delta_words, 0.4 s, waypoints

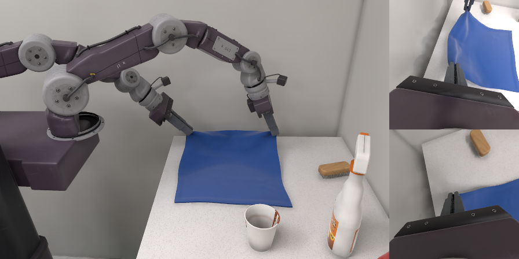R 236 529 901, 38 92 3, -9 7 -99, 5. L -50 530 932, 68 73 3, -7 10 -99, 4. Camera 1529, -3 49 87, 100 5 0

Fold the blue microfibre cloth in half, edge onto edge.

R right 5 up 62 away 58 tipaway 6 ccw 1 tipright 1 close 1 L right 8 up 60 away 56 tipaway 9 ccw 4 tipright 2 close 4
